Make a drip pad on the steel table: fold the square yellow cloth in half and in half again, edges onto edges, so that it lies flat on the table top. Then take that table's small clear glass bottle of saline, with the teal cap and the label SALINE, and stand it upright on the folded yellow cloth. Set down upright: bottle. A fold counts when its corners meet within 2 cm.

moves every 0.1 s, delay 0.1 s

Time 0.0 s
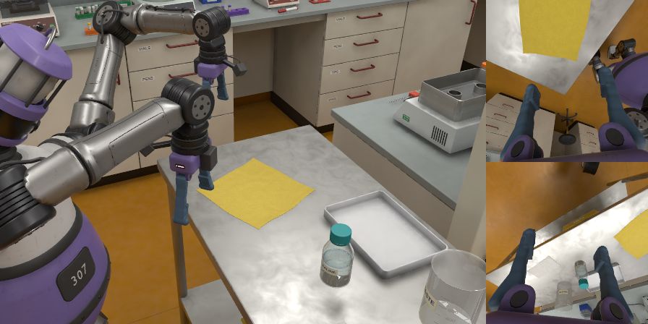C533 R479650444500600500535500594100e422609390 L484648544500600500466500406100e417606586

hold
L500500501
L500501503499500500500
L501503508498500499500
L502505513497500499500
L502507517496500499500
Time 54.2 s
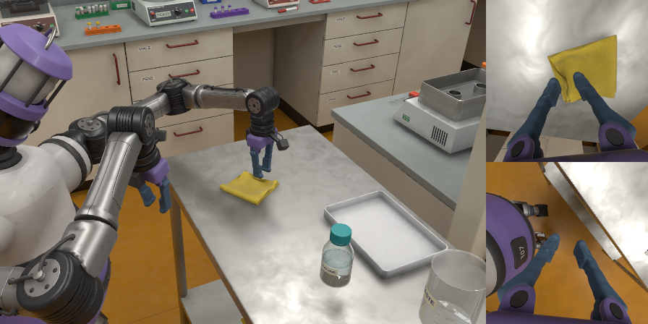C533 R458665464510598519585501448027e436640381 L516701548502600498441499419024e451664595

L500500500
hold
hold
L497507507
L494515512499499500500
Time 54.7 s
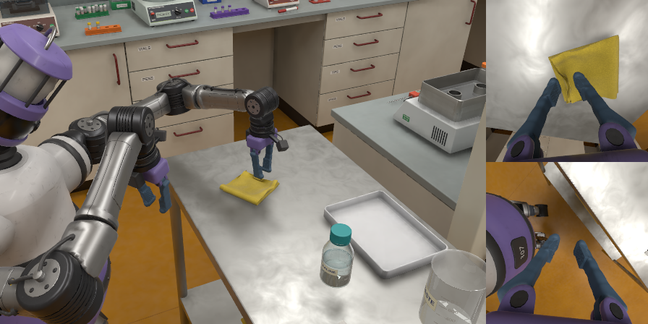C533 R458665464510598519585501448027e436640381 L516702549503600498441501419024e451664595

L494515510
L497511505500500500497
L499509500
L499507499500500500489
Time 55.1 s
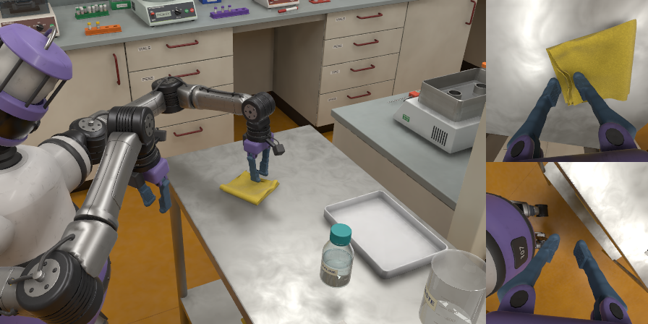C533 R458665464510598519585501448027e436640381 L514707552503600498442500419024e447664598

L498504498
L498501497500500500495
L498500496
L497500496500500500495
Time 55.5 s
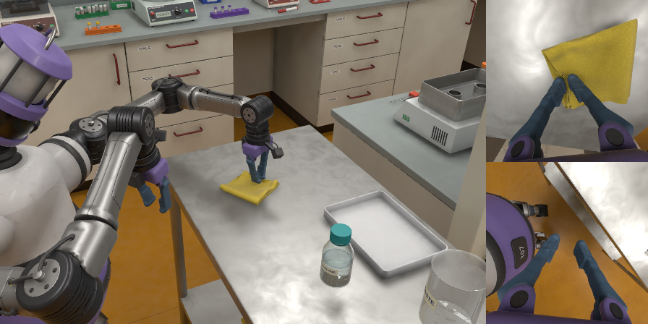C533 R458665464510598519585501448027e436640381 L513709551503600498442500419005e447664598

L497501497
L498501498
L499500499
hold
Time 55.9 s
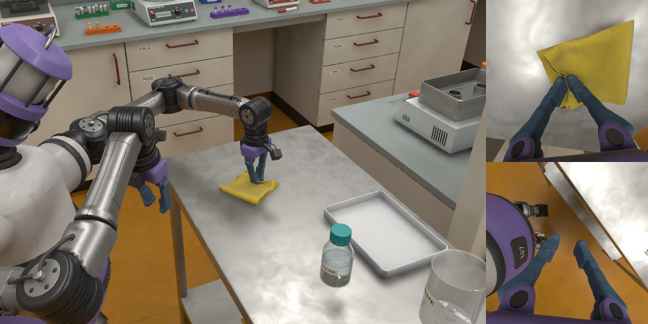C533 R458665464510598519585501448027e436640381 L512709550503600498442500419002e447664598

hold
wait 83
L500496500494500504500
L501491500489500508500
L502491502487500510500
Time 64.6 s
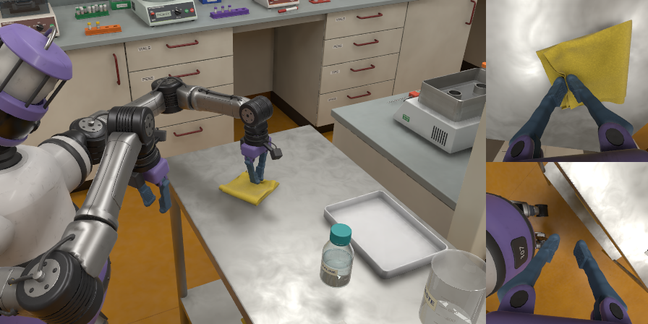C533 R457665464510598519585501448027e436640381 L512708550501600495442496419002e447664598

L502494503487500510500
L502497504487500510500
L503499506487500509500
L503501506488500508500e505500498
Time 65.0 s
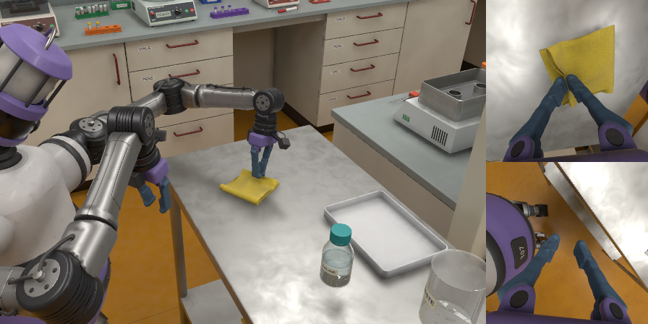C533 R457665464510598519585501448027e436640381 L513705551486596475444471422002e448665597

L502502504490500508500e505499497
L502504502492500506500
L501505502494500504500
L500504501497500502500
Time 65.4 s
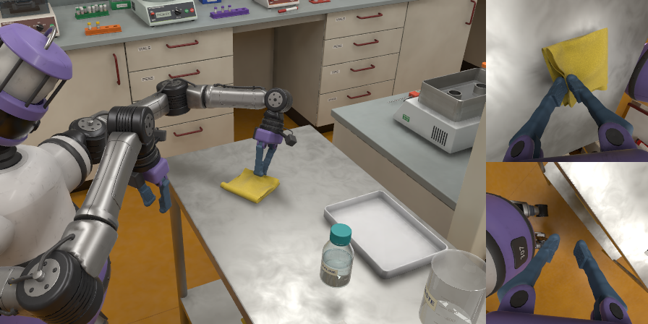C533 R458665464510598519585501448027e436640381 L514706553475588460448453428002e451665596

L500502500499500501500
hold
hold
hold
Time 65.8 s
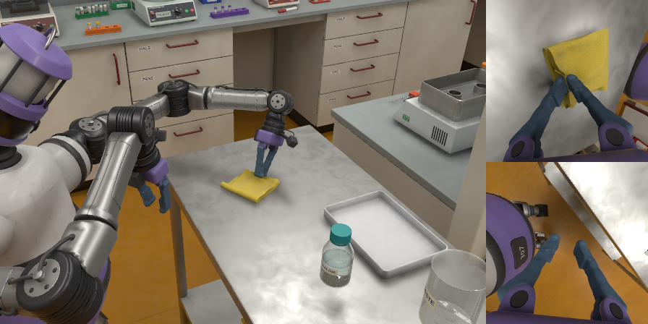C533 R458665464510598519585501448027e436640381 L514707553473586457449450430002e451665595

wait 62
L501495501498500501500
L501490502497500502500
L502490503495501504500
L503494504493501505500
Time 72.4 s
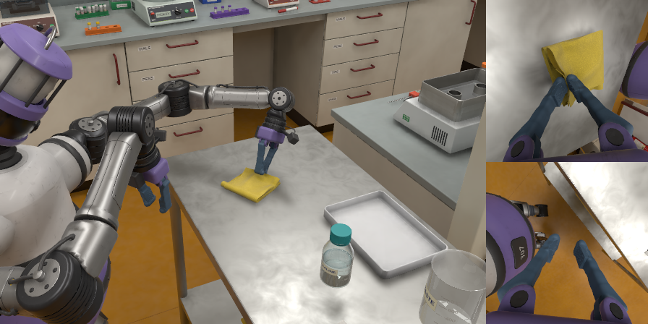C533 R457665464510598519585501448027e436640381 L515705554472585455450447432002e452665595

L503501504494500505500
L502506503495499504500
L501508502496500503500
L501507501497500502500
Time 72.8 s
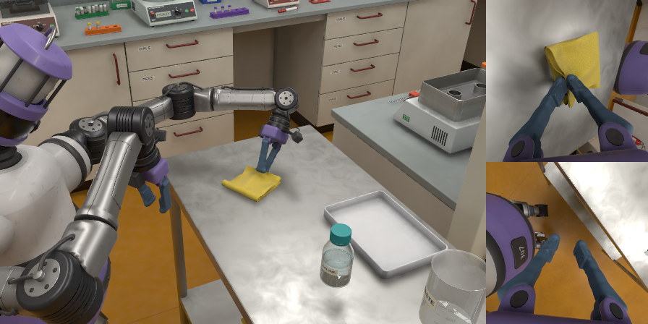C533 R458665464510598519585501448027e436640381 L516705555466578447454437437002e455667593

hold
L500502500
hold
L500500500
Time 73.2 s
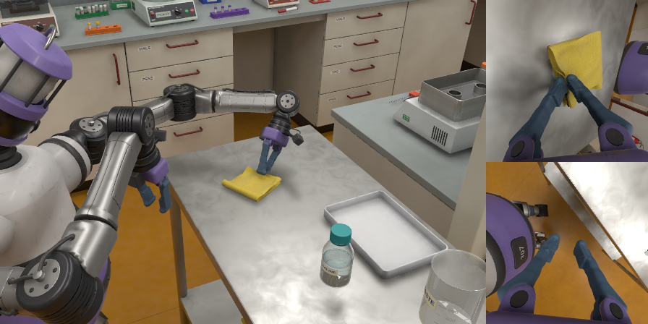C533 R457665464510598519585501448027e436640381 L516707556465577446455436438002e455667592

hold
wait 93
L501500502506500496510
L502500503513500491515
L503499504515500488500
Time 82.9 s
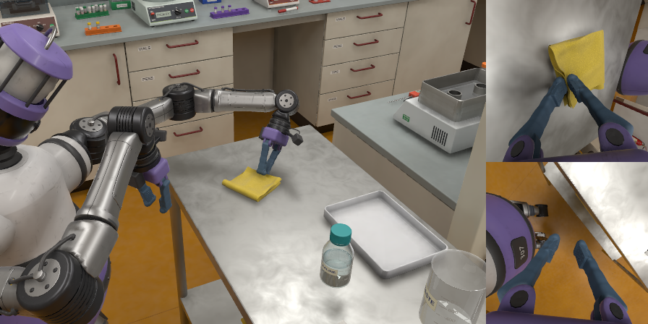C533 R458665464510598519585501448027e436640381 L516707556468581451452442434011e455667593

L504500505515500488509
L504501506516500489500
L504501505516500489505
L504501505515500489500
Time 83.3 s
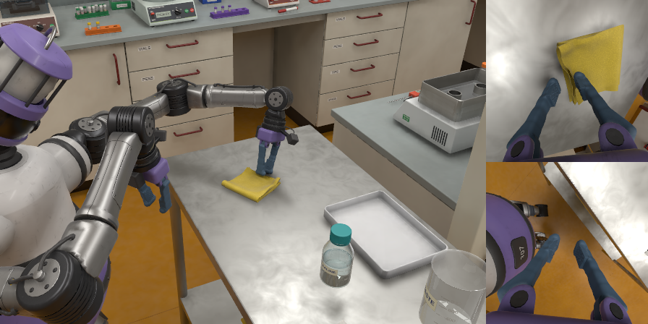C533 R458665464510598519585501448027e436640381 L518707558484595472444468423030e451665595

L503501505515500489500
L503500504515500489500
L502500503514500490500
L502503502510500493500
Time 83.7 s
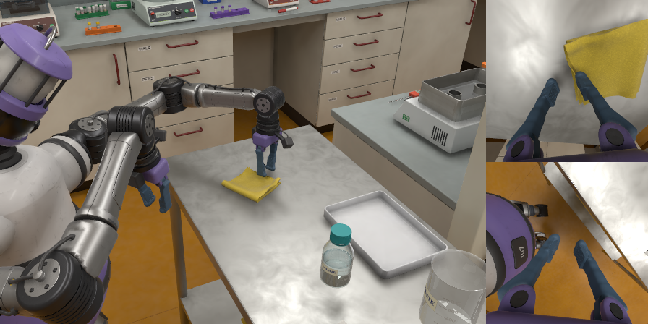C533 R458665464510598519585501448027e436640381 L519707560500600495441496419031e448664597

L501506501505500496500
L501505501
hold
L500496500
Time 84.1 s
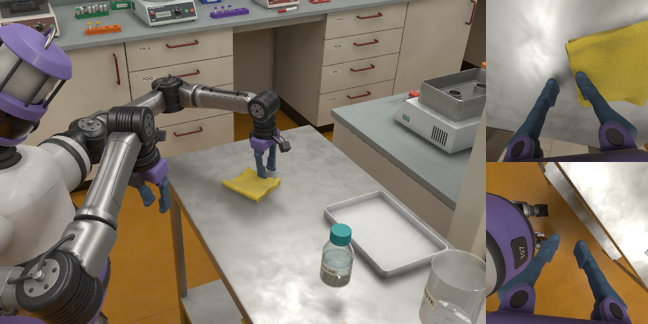C533 R457665464510598519585501448027e436640381 L520709560506600502442505419031e447664598

L498487499500500501512
L491479494499500501500
L483476489498500501528
L477477487498500502500
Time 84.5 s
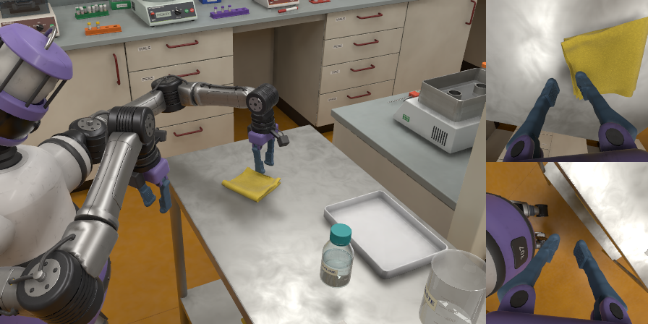C533 R458665464510598519585501448027e436640381 L517702559505600501441504419035e447663598

L476481486498500503515
L484488490498500502500
L493495496
L498499499
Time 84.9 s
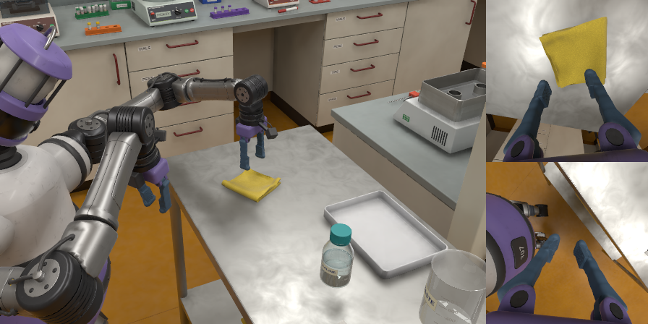C533 R457665464510598519585501448027e436640381 L509695554503600498441501419060e444662599

hold
hold
L485509495499502500500
L473518491499504500503
L478522494
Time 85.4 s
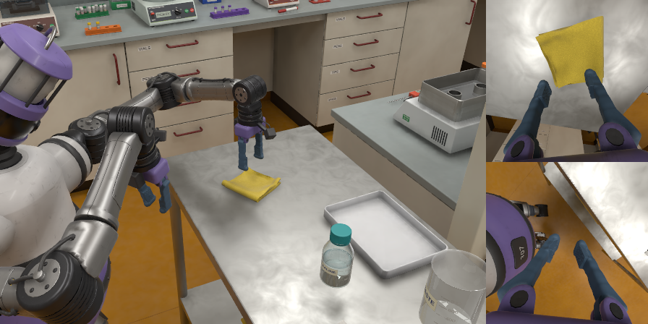C533 R458665464510598519585501448027e436640381 L506697553503600498441500420060e442662600

L491523498500501500515
L500520502
L503516504
L502512503
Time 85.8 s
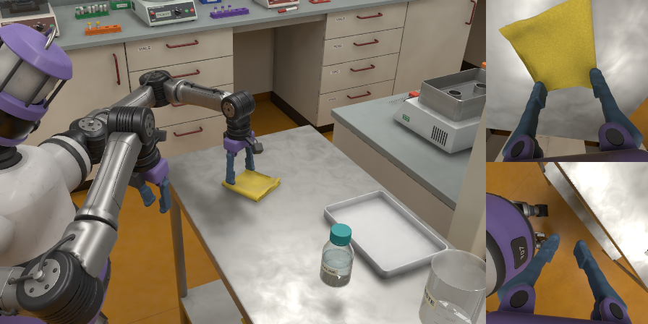C533 R458665464510598519585501448027e436640381 L501706552503600498438500421075e437661603

L501509501
L500505500
L500504500
L500495500
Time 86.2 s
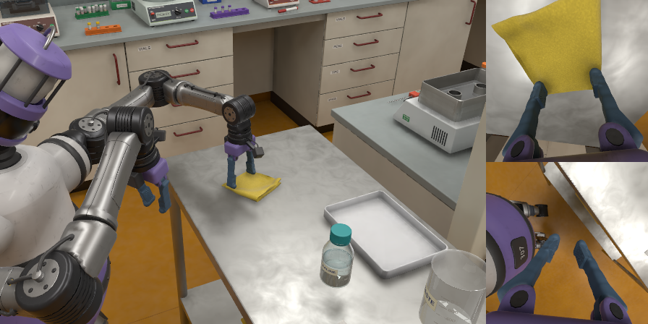C533 R457665464511598519585501448027e436640381 L501709552503600498439500421075e437661603

L502485499
L510480492
L519481484
L529488477e536505481
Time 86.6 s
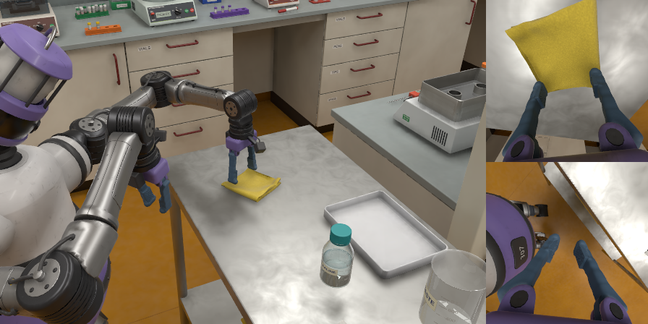C533 R457665464510598519585501448027e436640381 L503704551503600498438500421075e440662602

L534497474e538504478
L527508479
L517515486
L508517493
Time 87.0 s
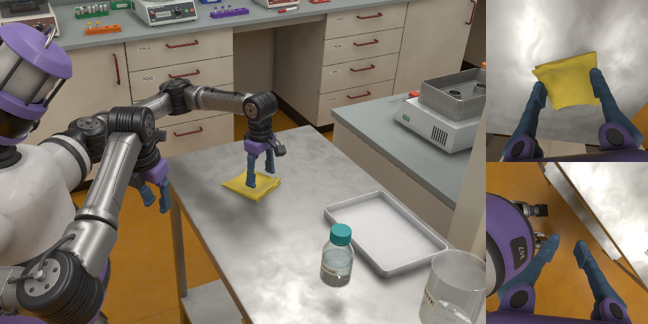C533 R458665464510598519585501448027e436640381 L516702541502600498439499421075e454664593

L503516498
L500512500
L499509500
L500506500
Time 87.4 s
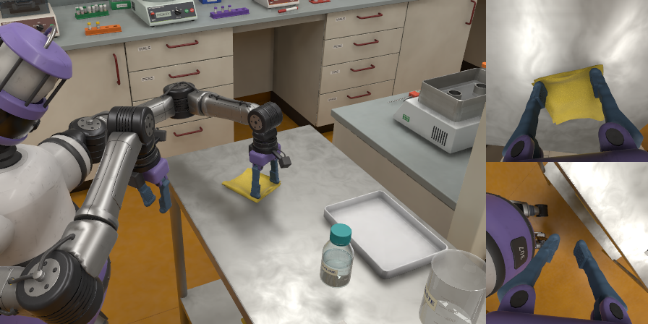C533 R458665464510598519585501448027e436640381 L518709539503600498438500421075e456665592

L500503500500500500503
L500494500
L500483500500500501505
L500472500
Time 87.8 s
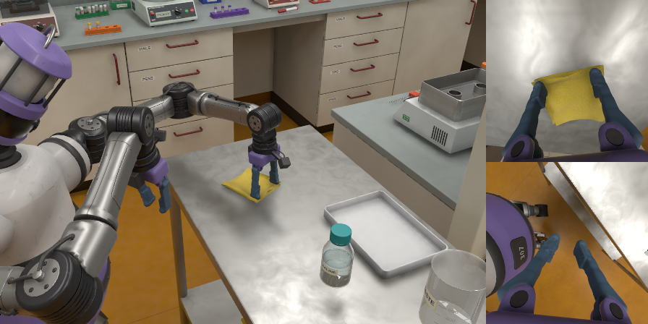C533 R458665464510598519585501448027e436640381 L518708539503600498438500421077e456665592

L500469500
L500478501
L500491500
L500498500
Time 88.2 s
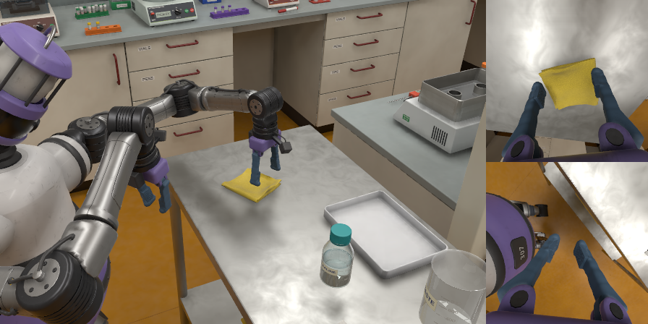C533 R457665464510598519585501448027e436640381 L518697539503600498439500421080e457664591

hold
hold
L505491479497498494503
L509483458493496489504
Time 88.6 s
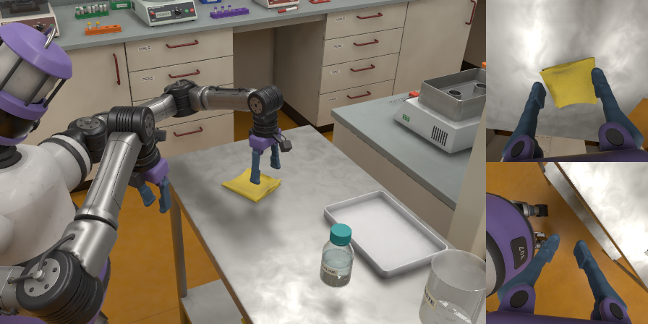C533 R458665464510598519585501448027e436640381 L518696539503600497439500421080e458663590

L510480449492496488500e516496487
L510480450493496488500e517495484
L510480451493496488500e517496482
L511480451492496488503
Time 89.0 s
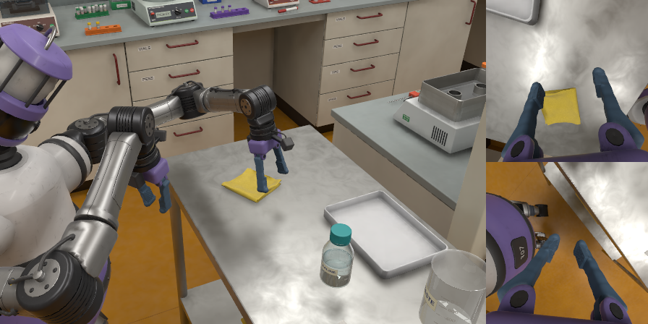C533 R458665464510598519585501448027e436640381 L523687517522597487444502417084e464662585

L510480451492496488500
L510479451492496487500
L510479451492496487500
L511481451492496488505
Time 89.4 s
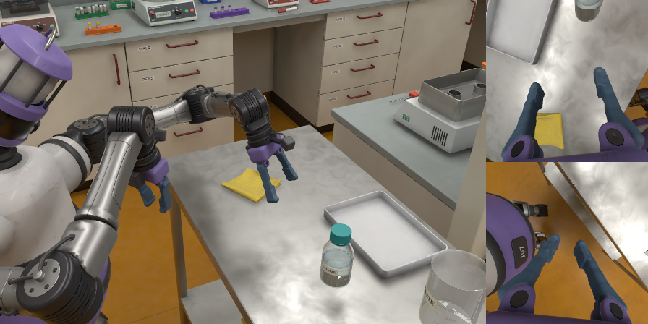C533 R458665464510598519585501448027e436640381 L527678495541589479450502413087e472661575

L513487453492496488500
L516495456493497489504
L519505462495498491500
L521513467496498493504e509506479
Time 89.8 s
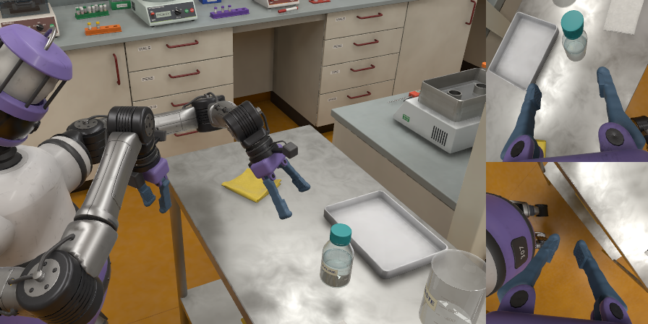C533 R457665464510598519585501448027e436640381 L534673475556578472455501411096e480661562

L520518472497498495500
L519518476497498495500
L513512485
L506506495
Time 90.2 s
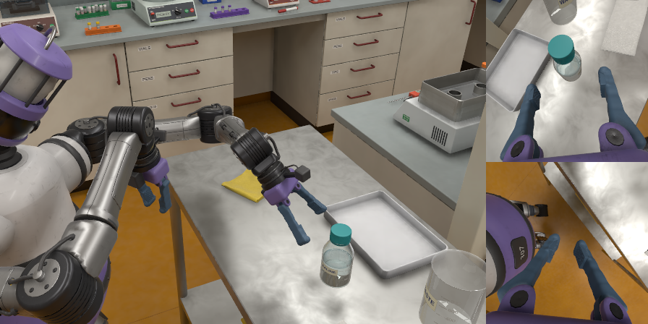C533 R458665464510598519585501448027e436640381 L542680463563572471458500409100e484664552

L501502500
hold
hold
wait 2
L510510496
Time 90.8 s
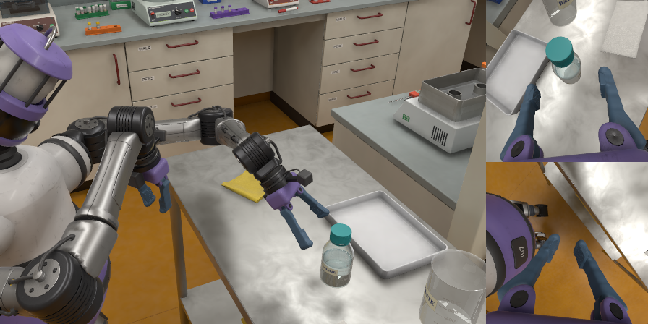C533 R458665464510598519585501448027e436640381 L543681462563572471458500409100e484665551

L519521493
L523525491
L521523491499500499500
L518519493
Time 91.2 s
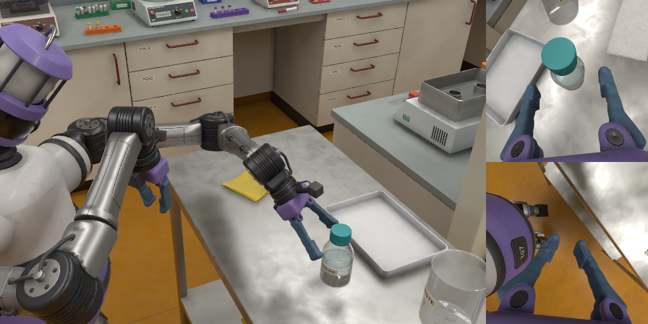C533 R458665464510598519585501448027e436640381 L550688460563572471458500409100e485668547

L515516494
L513513495
L510512495
L506508497
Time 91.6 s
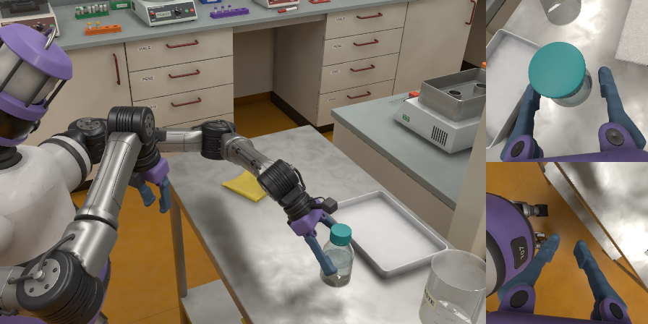C533 R458665464510598519585501448027e436640381 L557696457563572470458500409100e486671543

hold
hold
L500499500500501500460
L500500500500501500460
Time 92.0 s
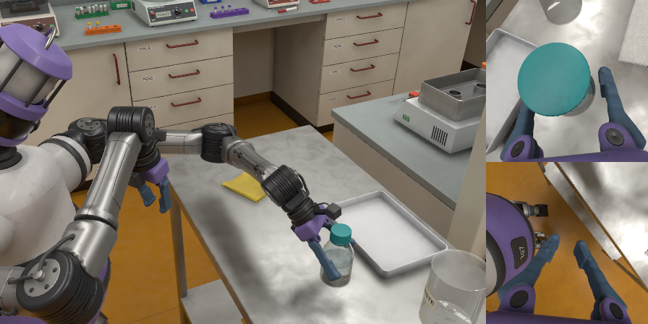C533 R457665464510598519585501448027e436640381 L558698456563572470458500409100e486672542

L500500500500500500460
L500500500500500500465
hold
hold
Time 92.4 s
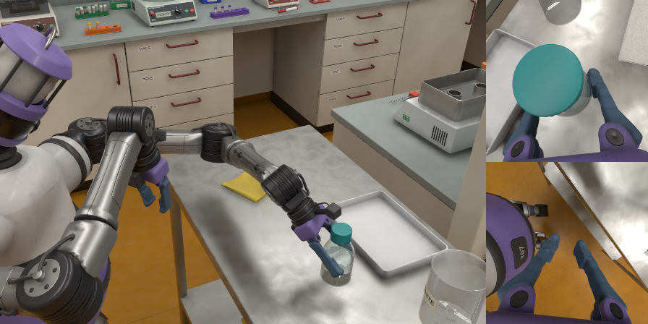C533 R457665464510598519585501448027e436640381 L558698456563572470457500410069e486672542

hold
hold
L500485500e501490500
L500472501e502483499
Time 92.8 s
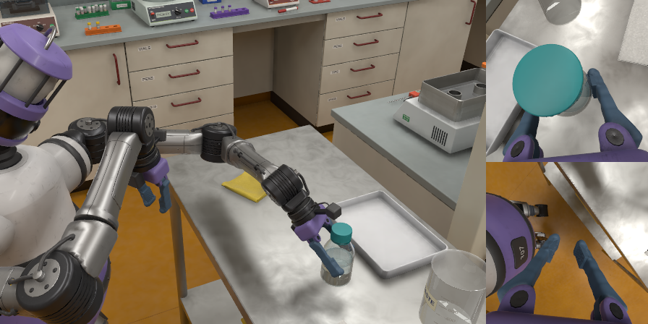C533 R458665464510598519585501448027e436640381 L558698456563572470457500410069e486672542

L497465505
L492469512
L486478526500501500500
L481488538500502500500
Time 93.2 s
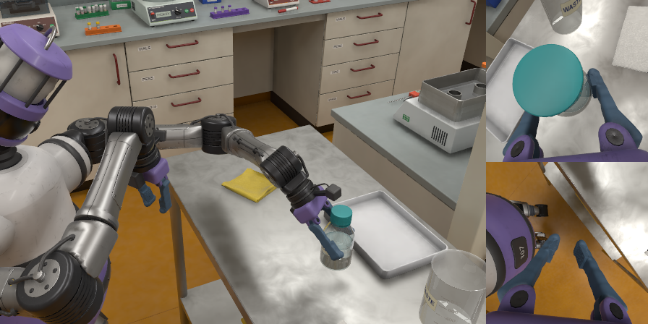C533 R458665464510598519585501448027e436640381 L557685459563572470457500410069e486666544

L478494543500502500500
L477498544500502500500
L477499544500502501500
L477500545501502501500e474498545
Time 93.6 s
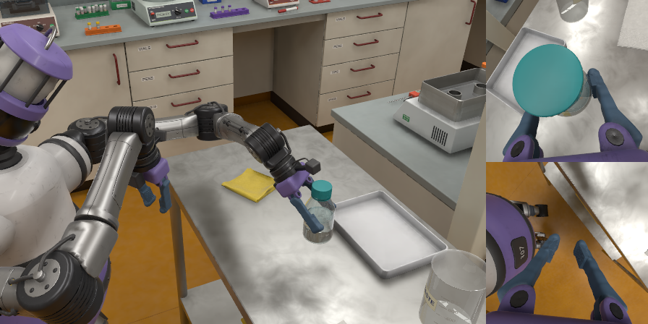C533 R458665464510598519585501448027e436640381 L547682476563571468454500411069e479667563

L477499545501502500500e470495545
L477499545500502500500
L477499544500502501500
L477499544500502501500
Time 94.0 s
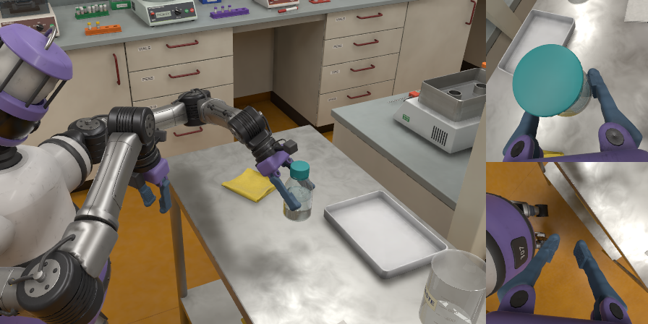C533 R458665464510598519585501448027e436640381 L537682496562571466452500412069e467665582

L476499545500502500500
L476499545500502500500
L477499545500502501500
L477499544500503501500
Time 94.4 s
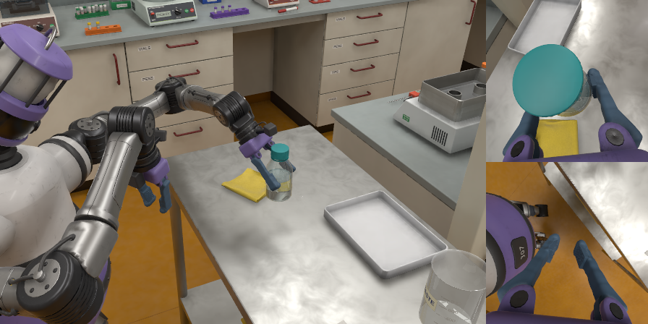C533 R458665464510598519585501448027e436640381 L527682515560571465449500414069e448663597

L477499545
L477499544501502500500
L480503539501502500500
L483509532500502500500e461497507
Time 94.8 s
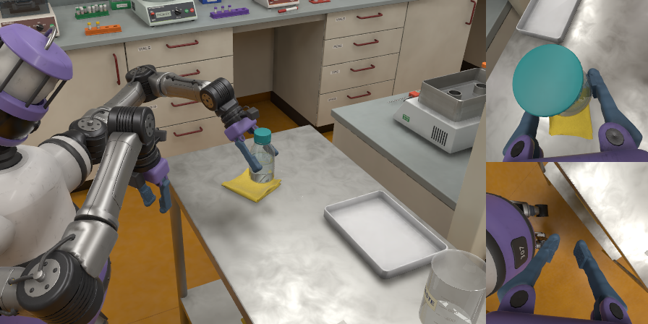C533 R458665464510598519585501448027e436640381 L517682535559572463446500416069e425658607

L490516520e476500503
L496520508e488496501
L499516502e496496500
L499506500
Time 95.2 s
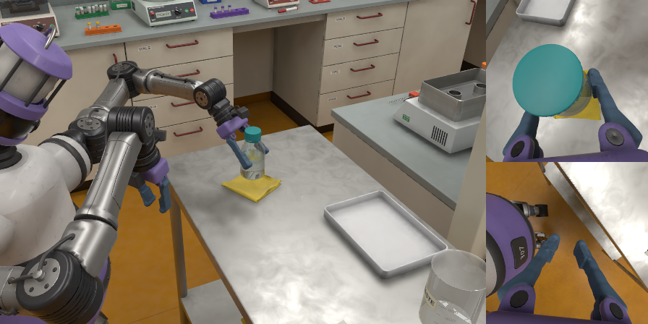C533 R458665464510598519585501448027e436640381 L512688544558572461445500417069e413656609

L499500500
L500499500
hold
hold
